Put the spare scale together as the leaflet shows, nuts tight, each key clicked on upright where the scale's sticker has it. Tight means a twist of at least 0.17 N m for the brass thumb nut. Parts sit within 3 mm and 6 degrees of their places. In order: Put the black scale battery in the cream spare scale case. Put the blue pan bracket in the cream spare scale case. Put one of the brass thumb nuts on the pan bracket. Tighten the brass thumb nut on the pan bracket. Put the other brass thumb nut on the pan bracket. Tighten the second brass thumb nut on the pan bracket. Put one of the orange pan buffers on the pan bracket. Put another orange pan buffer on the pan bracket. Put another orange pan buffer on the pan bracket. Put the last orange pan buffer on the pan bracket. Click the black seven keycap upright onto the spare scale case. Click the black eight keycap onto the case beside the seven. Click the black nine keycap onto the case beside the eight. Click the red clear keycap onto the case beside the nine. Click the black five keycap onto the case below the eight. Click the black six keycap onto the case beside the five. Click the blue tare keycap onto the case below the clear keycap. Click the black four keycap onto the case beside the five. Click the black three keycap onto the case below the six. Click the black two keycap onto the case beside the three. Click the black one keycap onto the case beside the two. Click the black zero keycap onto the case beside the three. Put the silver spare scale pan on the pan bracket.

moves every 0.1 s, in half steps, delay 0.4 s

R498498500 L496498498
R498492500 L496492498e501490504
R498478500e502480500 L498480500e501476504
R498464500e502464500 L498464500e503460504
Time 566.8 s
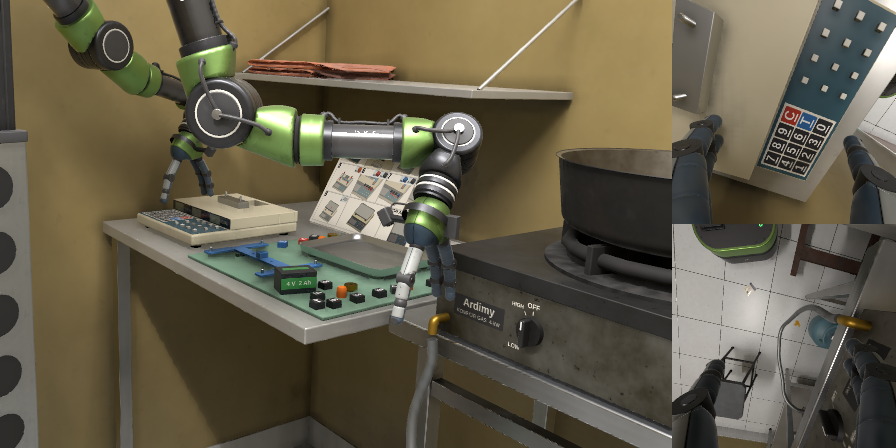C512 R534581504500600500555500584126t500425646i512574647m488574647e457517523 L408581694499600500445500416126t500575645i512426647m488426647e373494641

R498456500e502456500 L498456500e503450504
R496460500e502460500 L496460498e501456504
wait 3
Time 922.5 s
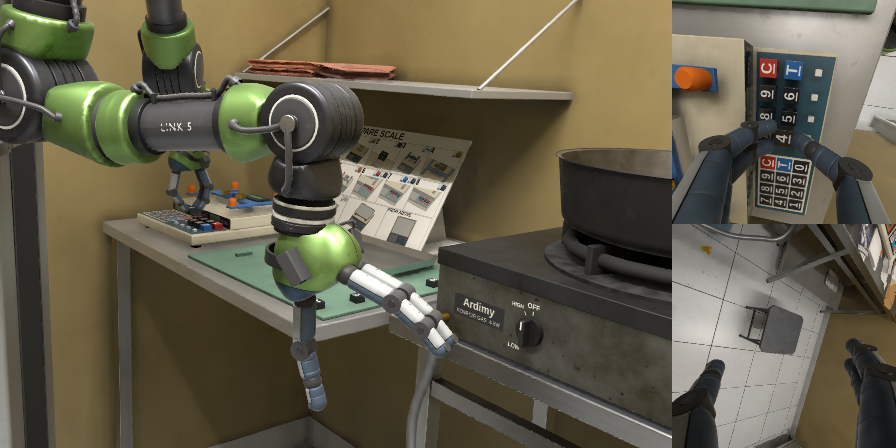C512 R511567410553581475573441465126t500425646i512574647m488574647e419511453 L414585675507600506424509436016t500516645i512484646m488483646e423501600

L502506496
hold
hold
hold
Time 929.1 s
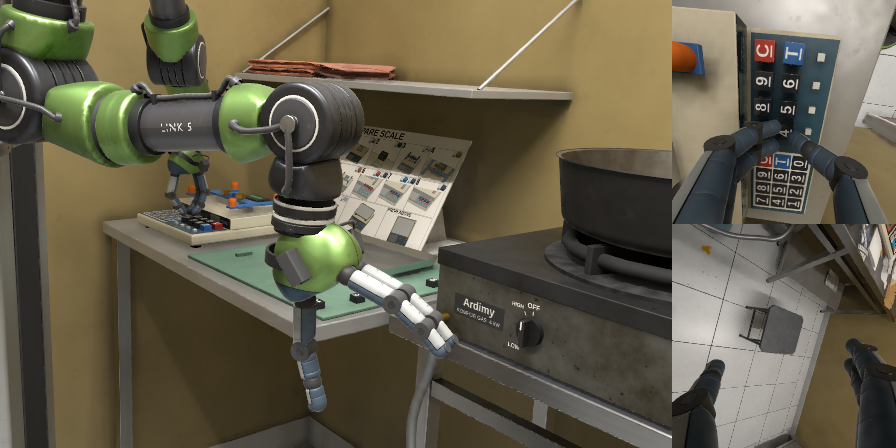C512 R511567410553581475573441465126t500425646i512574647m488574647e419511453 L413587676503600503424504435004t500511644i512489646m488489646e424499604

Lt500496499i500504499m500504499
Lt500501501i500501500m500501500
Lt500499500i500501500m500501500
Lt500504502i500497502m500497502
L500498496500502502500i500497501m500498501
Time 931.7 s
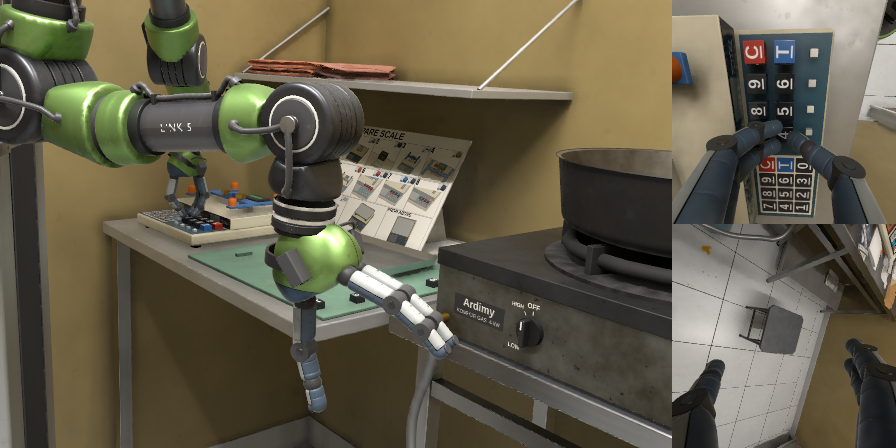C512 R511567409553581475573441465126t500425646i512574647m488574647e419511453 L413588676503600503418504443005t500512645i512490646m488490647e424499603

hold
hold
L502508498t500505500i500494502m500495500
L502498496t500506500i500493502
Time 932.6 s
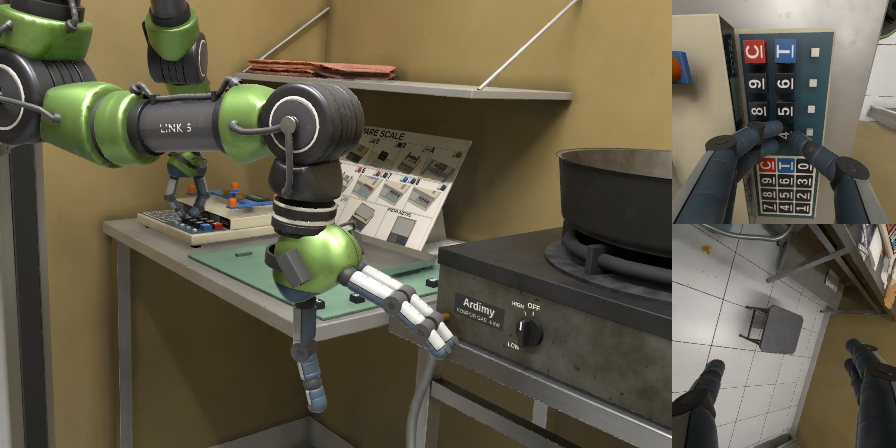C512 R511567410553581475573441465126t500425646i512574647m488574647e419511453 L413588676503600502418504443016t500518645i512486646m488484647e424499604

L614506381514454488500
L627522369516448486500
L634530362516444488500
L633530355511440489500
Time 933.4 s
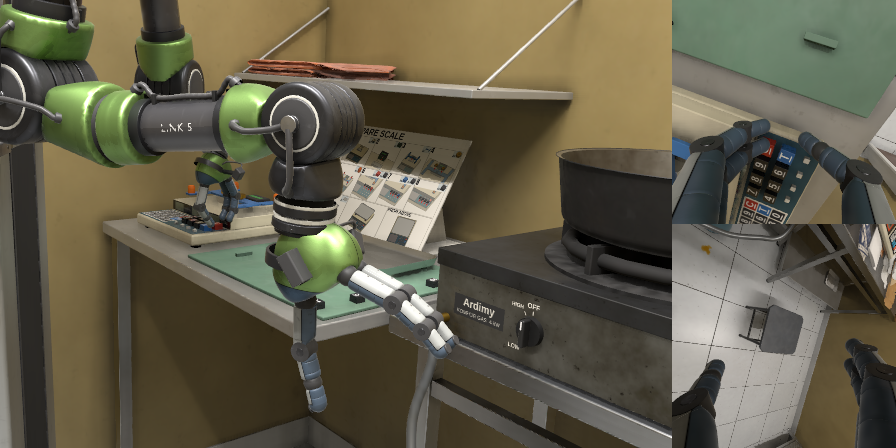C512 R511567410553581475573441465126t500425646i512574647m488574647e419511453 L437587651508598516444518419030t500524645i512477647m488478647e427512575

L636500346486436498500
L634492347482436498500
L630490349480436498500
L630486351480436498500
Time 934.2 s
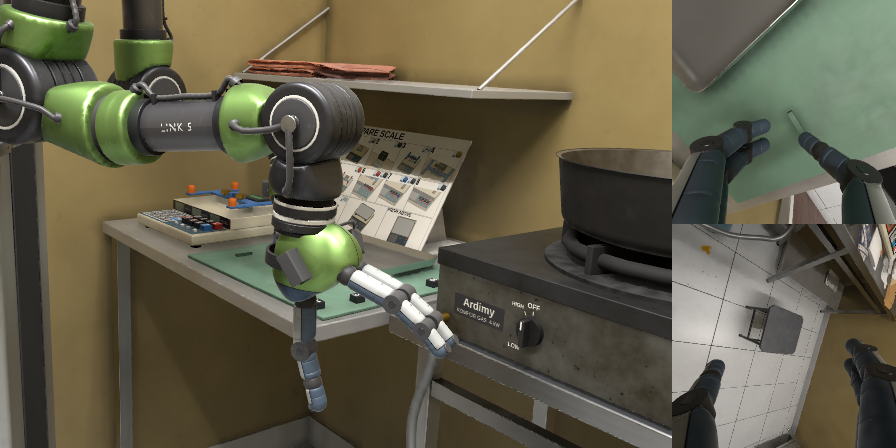C512 R511567410553581475573441465126t500425646i512574647m488574647e419511453 L477588606498599514507514401030t500524645i512477647m488478647e423515551

L612504359487444492500
L593512385489454493500
L569516412493464495500
L547518443495476495500
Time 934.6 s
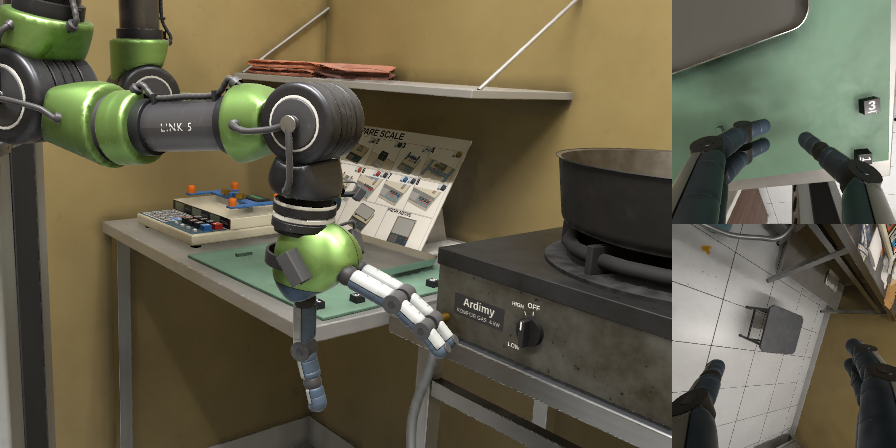C512 R511567410553581475573441465126t500425646i512574647m488574647e419511453 L499586581497600505543506410030t500524645i512477647m488477647e421515550

L531518466497484496500
L516518482
L509516491498496498500
L504514497
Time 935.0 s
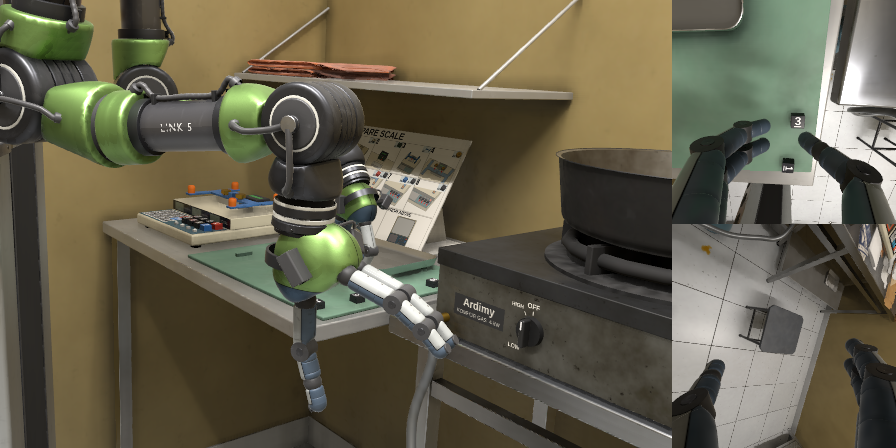C512 R511567410553581475573441465126t500425646i512574647m488574647e419511453 L510587566498600501560501420030t500524645i512477647m488477647e422515551

L504512499
hold
hold
hold
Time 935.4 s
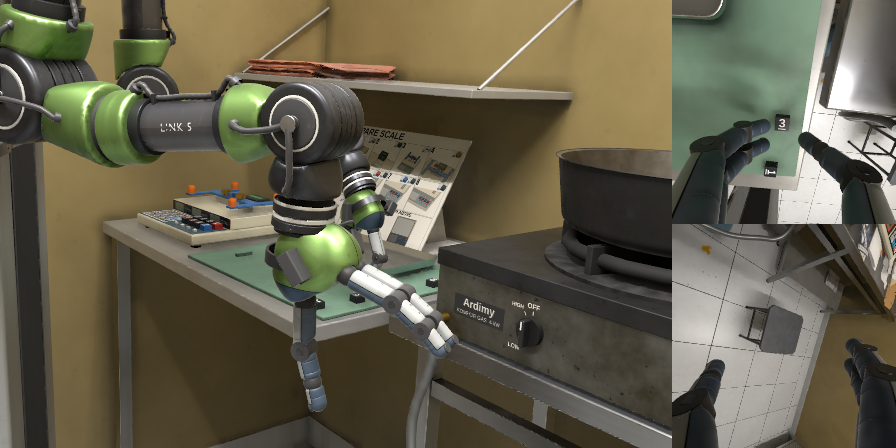C512 R511567410553581475573441465126t500425646i512574647m488574647e419511453 L513590563500600499564499423030t500524645i512477647m488477647e423515551

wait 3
L502504498
L502506500
hold
hold
L502502498
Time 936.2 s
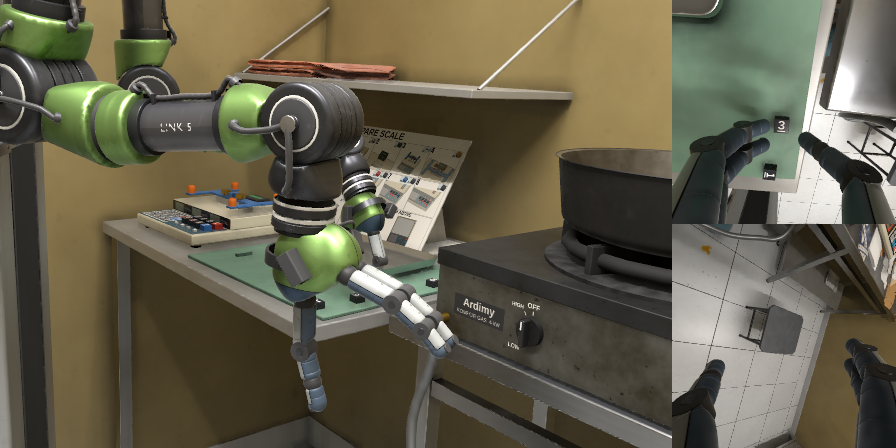C512 R511567410553581475573441465126t500425646i512574647m488574647e419511453 L513591563500600499564499423030t500524645i512477647m488477647e423515551

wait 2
L500520500
L500534502502502500500
L500542502
L502536500
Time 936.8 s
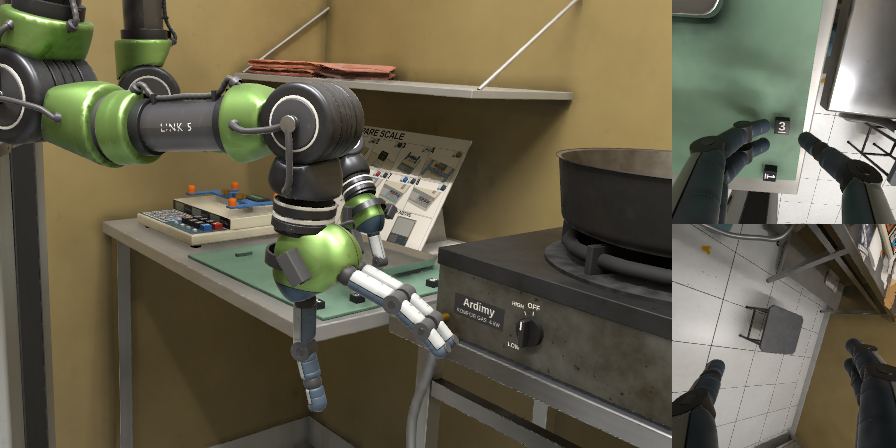C512 R511567410553581475573441465126t500425646i512574647m488574647e419511453 L513591564500600499564499423030t500524645i512477647m488477647e423515551

L502526498
L502518498
L502512498
L502510500t500497500i500504500m500505500
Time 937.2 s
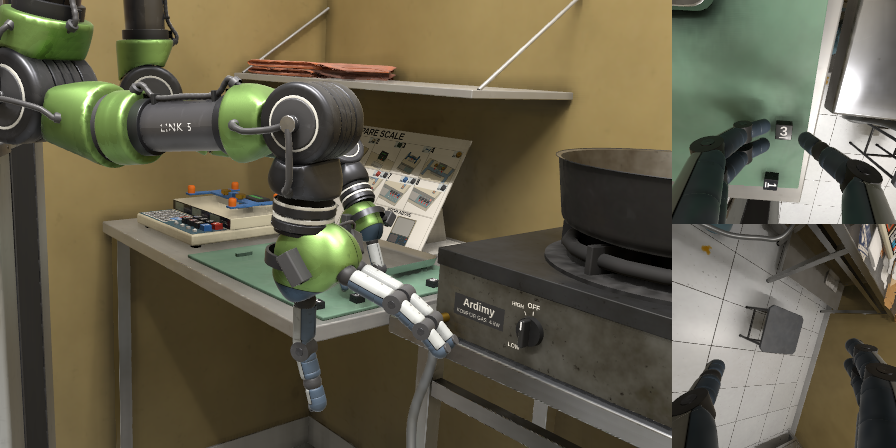C512 R511567410553581475573441465126t500425646i512574647m488574647e419511453 L513596564500600500563500423030t500524645i512477647m488477647e424515552

Lt500490500i500510500
Li500505500m500505500
Lt500496500i500505500m500505500
Lt500501500i500501500m500505500
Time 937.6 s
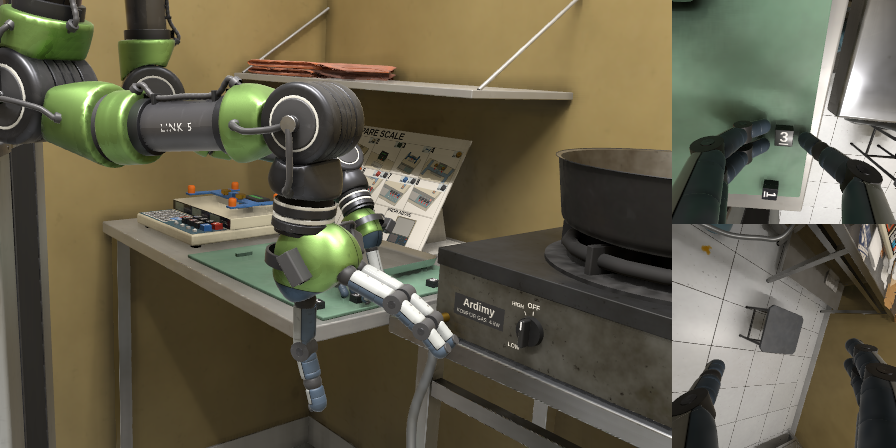C512 R511567410553581475573441465126t500425646i512574647m488574647e419511453 L513598564500600500563500423030t500524645i512477647m488478647e425515552

Lt500498499i500503499m500502499
Lt500493497i500505498m500503498
Lt500490497i500507498m500504498
L500498498t500491497m500505498
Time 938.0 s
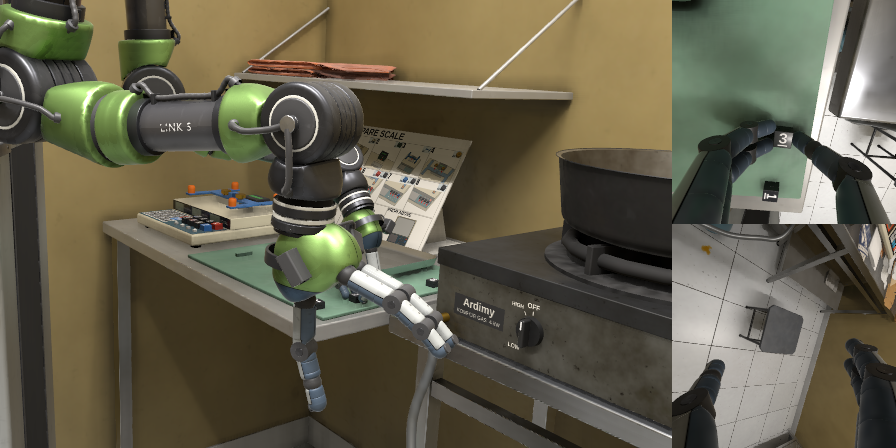C512 R511567410553581475573441465126t500425646i512574647m488574647e419511453 L513598564500600500563500423018t500518646i512483647m488483647e425515552

L498480500m500506498
L493458505
L477448525500500502500i500507497
L454450549502500502500
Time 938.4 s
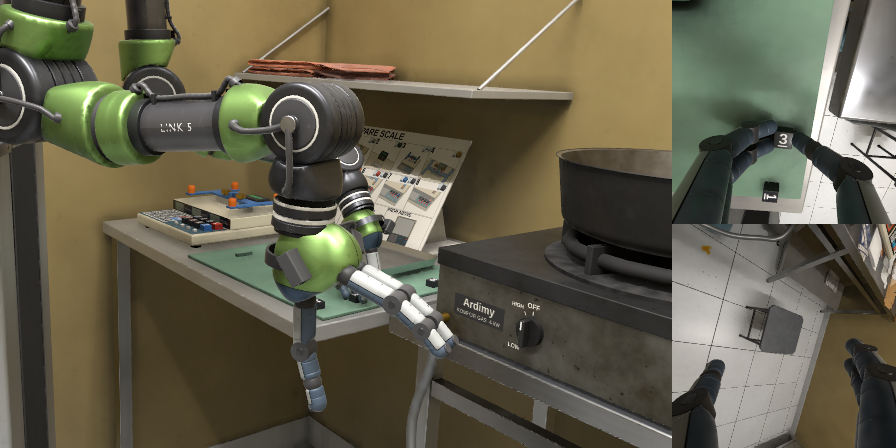C512 R511567410553581475573441465126t500425646i512574647m488574647e419511453 L513598564500600500563500423016t500516645i512484647m488483646e425515552

L424460577501498504500
L399466600503498504500
L383472616
L371476625505498505500
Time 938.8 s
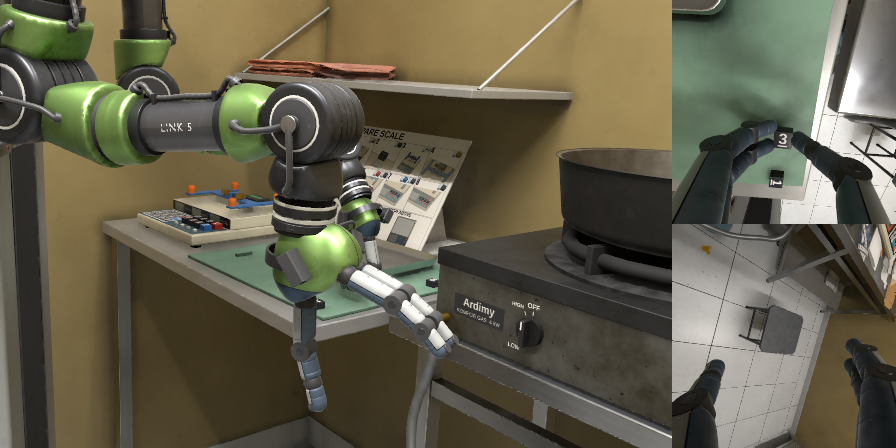C512 R511567410553581475573441465126t500425646i512574647m488574647e419511453 L511592566500600500563500423015t500516645i512484647m488483646e423515551

L369482627
L367488628505498505500
L369490631505498505500
L370492635507498505500
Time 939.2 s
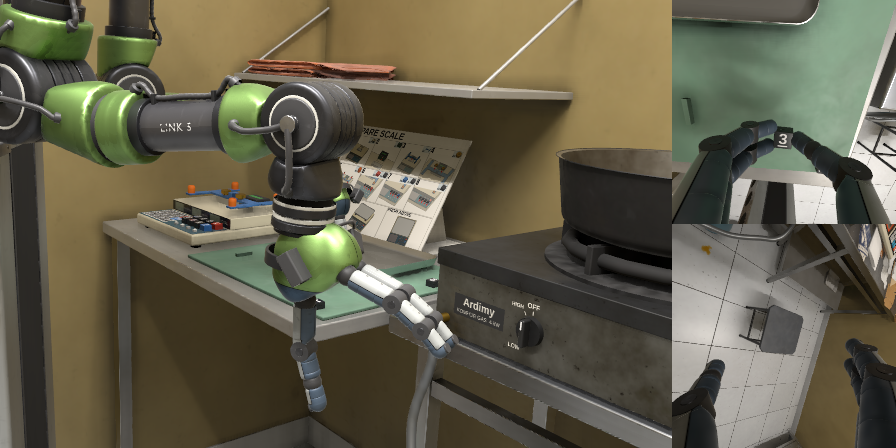C512 R511567410553581475573441465126t500425646i512574647m488574647e419511453 L495587582499600501564501423015t500516645i512484646m488483646e416514547

L372492637507498507500
L376494640507498507500
L378496636507498507500
L379498632507498507500
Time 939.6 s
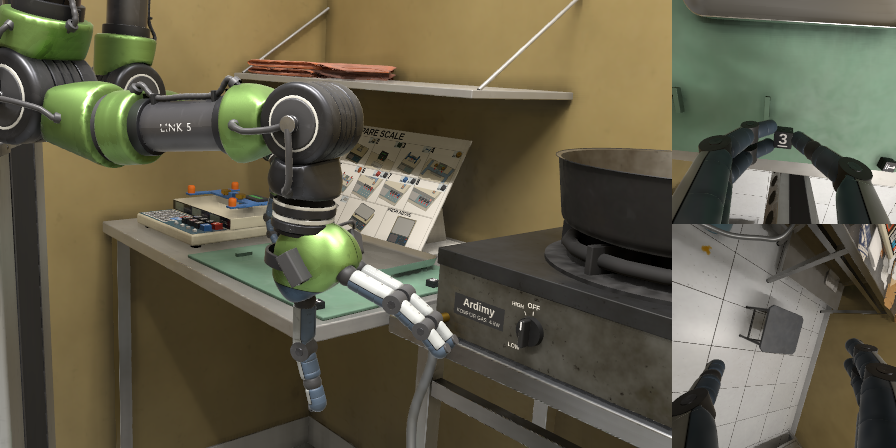C512 R511567410553581475573441465126t500425646i512574647m488574647e419511453 L472584604498600503565504424015t500516645i512484646m488483646e417514543

L377498628507498507500
L375498628
L371500629505498505500
L369504629505500505500
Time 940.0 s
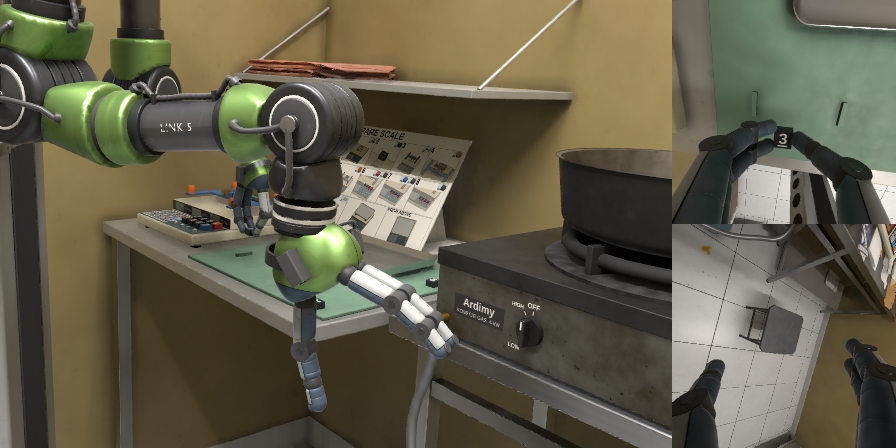C512 R511567410553581475573441465126t500425646i512574647m488574647e419511453 L456583623496600506566507425015t500516645i512484646m488483646e422515548

L376508622501502504500
L388510607
L415512580494504499500
L441516551490502497500
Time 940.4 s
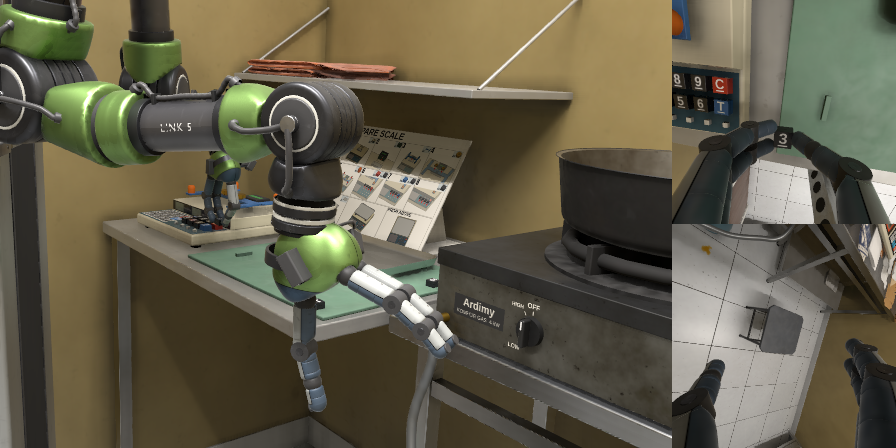C512 R511567410553581475573441465126t500425646i512574647m488574647e419511453 L436583643494599508566510426016t500516645i512484646m488483646e424514562

L468516526489502493500
L485514510489500493500
L496510503491500493500
L500508500
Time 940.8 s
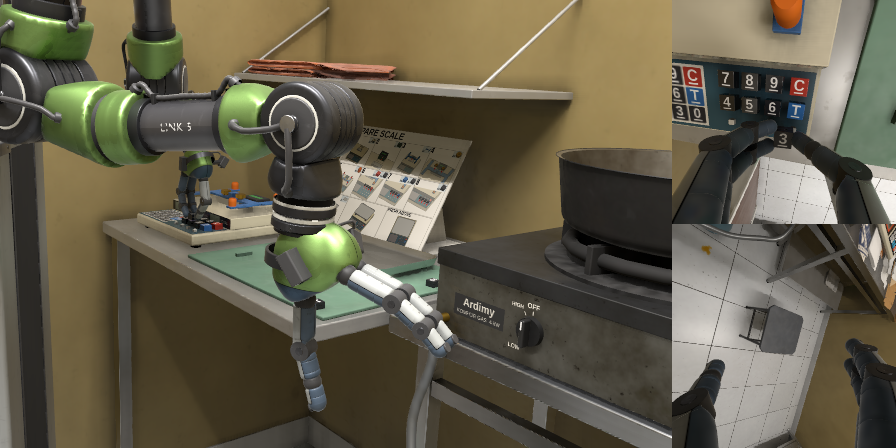C512 R511567410553581475573441465126t500425646i512574647m488574647e419511453 L418585659495600506565508425016t500516645i512484646m488483646e420509583

L500506498496500498500
L500506498
L502504498498500500500
hold
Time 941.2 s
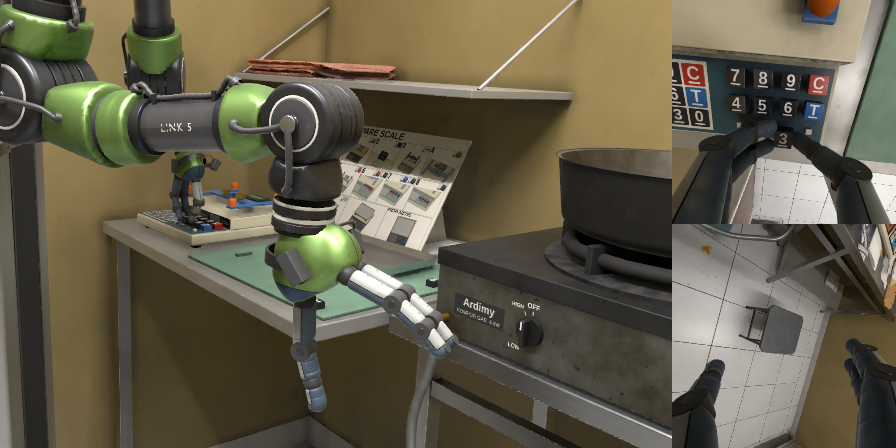C512 R511567410553581475573441465126t500425646i512574647m488574647e419511453 L416587661499600501565502424016t500516645i512484646m488483646e418506590

hold
hold
hold
hold
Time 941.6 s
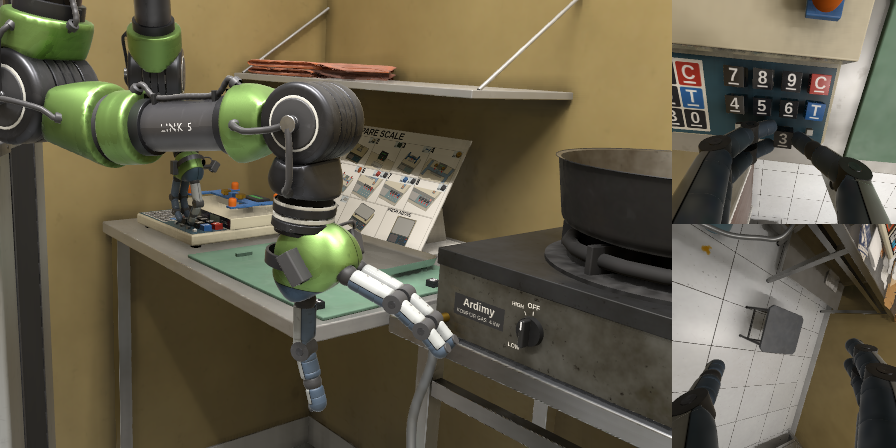C512 R511567410553581475573441465126t500425646i512574647m488574647e419511453 L416588661499600500565500424016t500516645i512484646m488483646e417506591

hold
L502496496
hold
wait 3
L504502497
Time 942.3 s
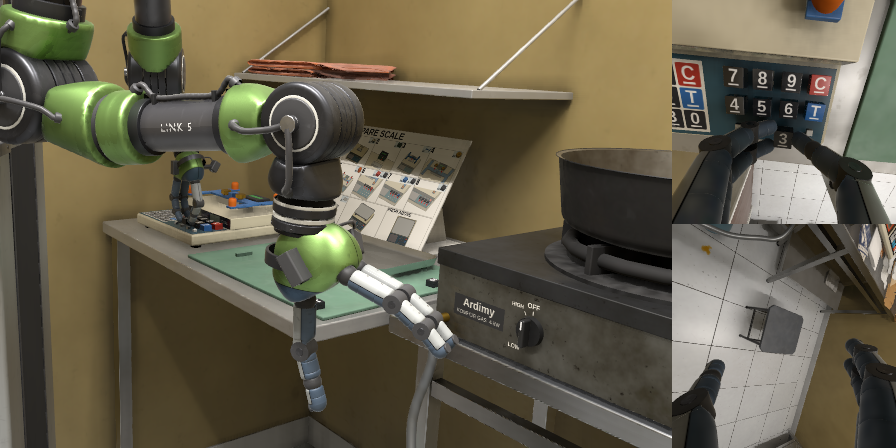C512 R511567410553581475573441465126t500425646i512574647m488574647e419511453 L416588661499600500565500424016t500516645i512484646m488483646e417506591

L506506497500500498500
L508508497
hold
L504504497
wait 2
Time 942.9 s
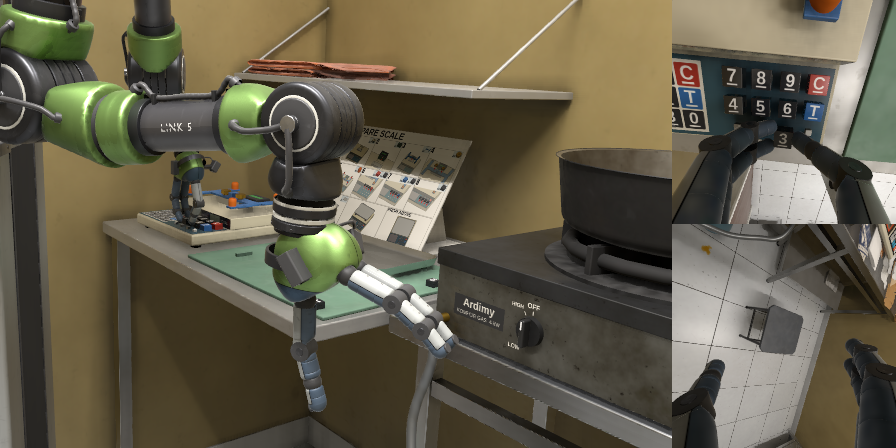C512 R511567410553581475573441465126t500425646i512574647m488574647e419511453 L417589661500600500565500424016t500516645i512484646m488483646e417506591

hold
Lt500494498i500506498m500505498
Lt500497499i500503499m500502499
Lt500501500i500499500m500499500
Lt500502500i500498500m500498500
Lt500502500i500497500m500497500
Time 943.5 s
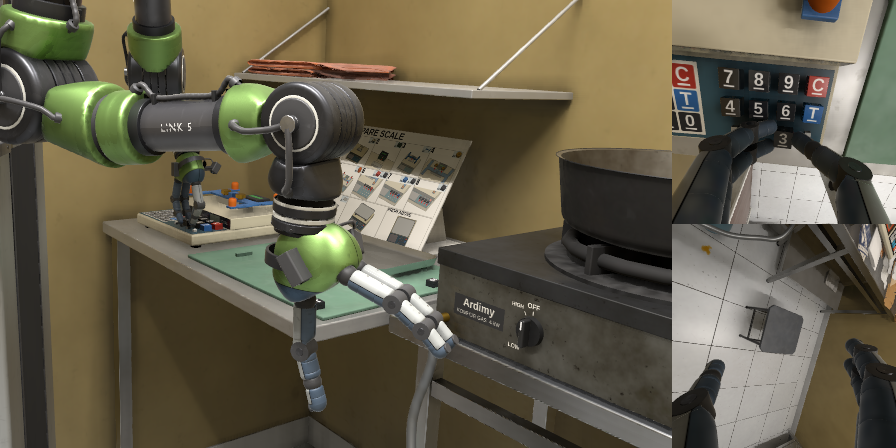C512 R511567410553581475573441465126t500425646i512574647m488574647e419511453 L417589661500600500565500424016t500516645i512484646m488483646e417506591

Li500498500m500498500
Lt500501500m500499500
L502496498i500499500m500501500
L502492496m500501500
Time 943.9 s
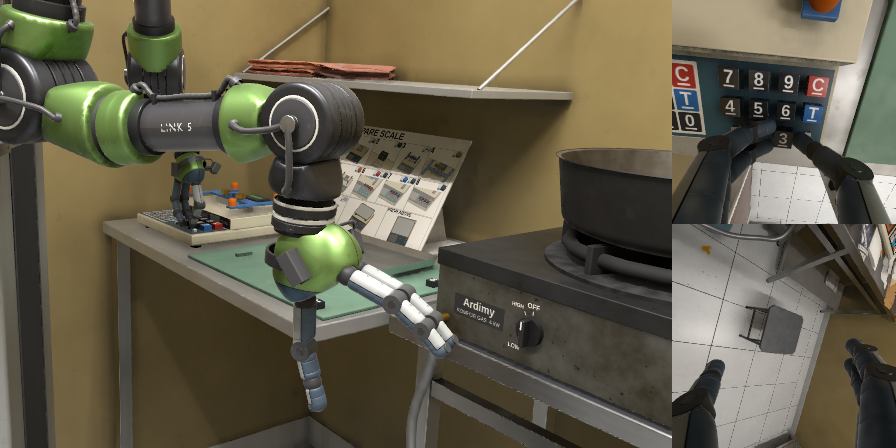C512 R511567410553581475573441465126t500425646i512574647m488574647e419511453 L417589661500600500565500424018t500518645i512483646m488482646e417506591

L502488496
L501486494i500501500
L500488496t500496500i500504500m500504500
hold
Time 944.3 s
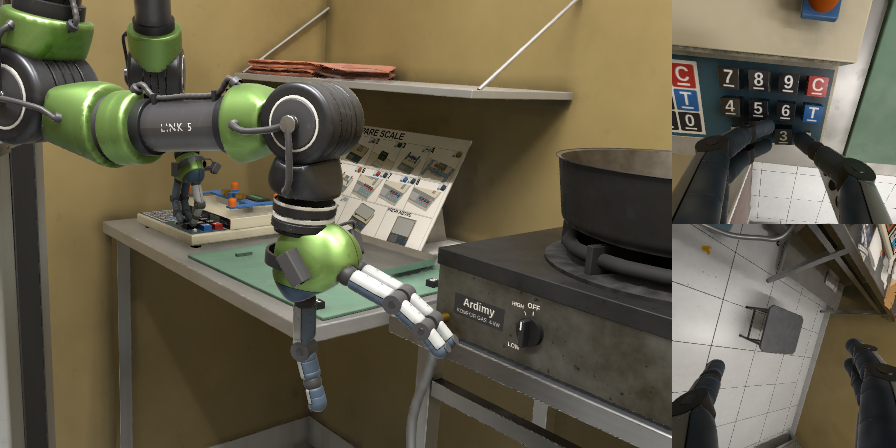C512 R511567410553581475573441465126t500425646i512574647m488574647e419511453 L417589661500600500565500424021t500519645i512481646m488480646e417506591

Li500504500m500504500
L502502496t500496500i500504500m500504500
L502504496i500504500m500504500
L502506496t500497500i500504500m500504500
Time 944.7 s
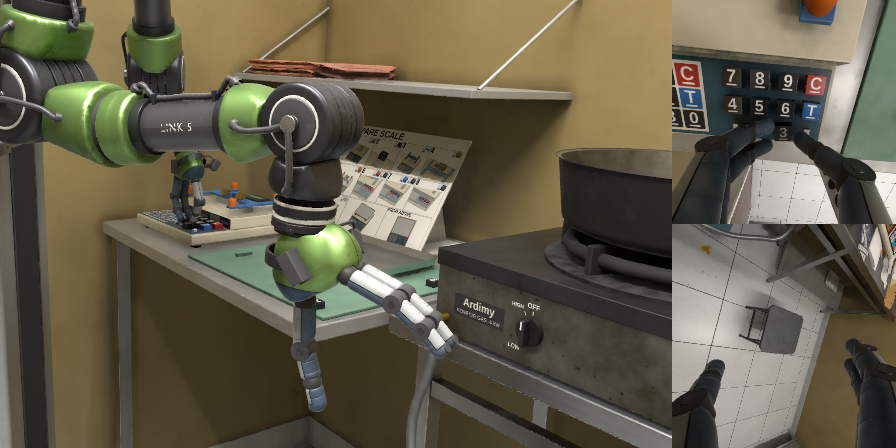C512 R511567410553581475573441465126t500425646i512574647m488574647e419511453 L417587660500600500565500424018t500517645i512483646m488482646e417506590

L502506498i500502500m500501500
L502506498t500500501
Lt500499500i500501500m500501500
Lt500496498i500503499m500503499
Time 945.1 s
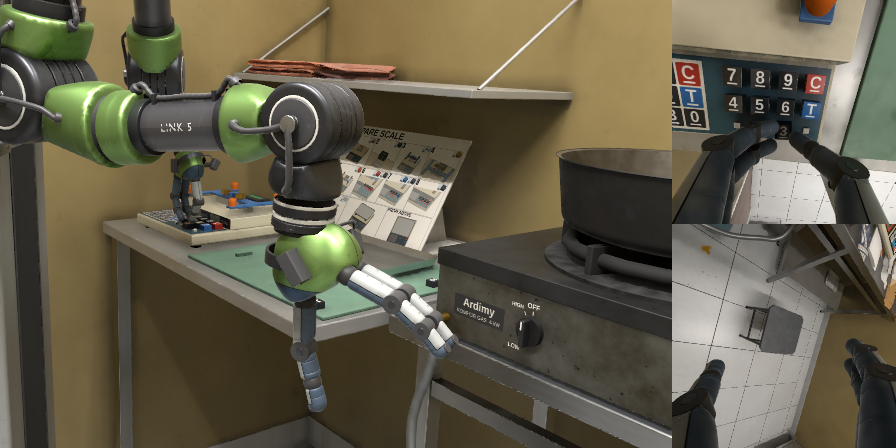C512 R511567410553581475573441465126t500425646i512574647m488574647e419511453 L417587660500600500565500424009t500513645i512487646m488487646e417506590

L502502498t500492497i500506498m500506498
Lt500493497i500506498m500506498
Lt500498499i500502499m500502499
Lt500505503i500496502m500497502
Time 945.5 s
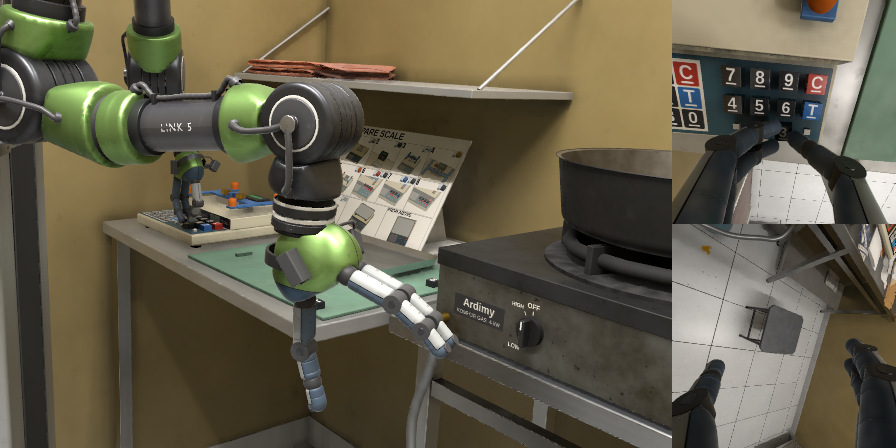C512 R511567410553581475573441465126t500425646i512574647m488574647e419511453 L416588660500600500565500424007t500512645i512489646m488488646e417506591

Lt500506503
Lt500508503i500492503m500494502
L502496496t500517502i500483502m500485502
L502488496502500502500t500521501i500480501m500481501
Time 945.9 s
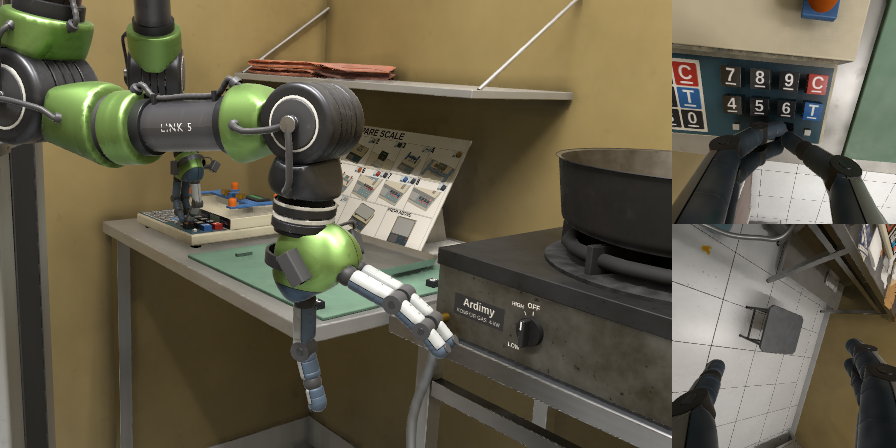C512 R511567410553581475573441465126t500425646i512574647m488574647e419511453 L416588661500600500565500424000t500506643i512494644m488493644e417506591

L502480496503500504500t500513500i500484500
L502474496505500505500t500503499i500496499m500495499
L502478496505500505500t500498500i500502500m500501500
Li500504500m500503500
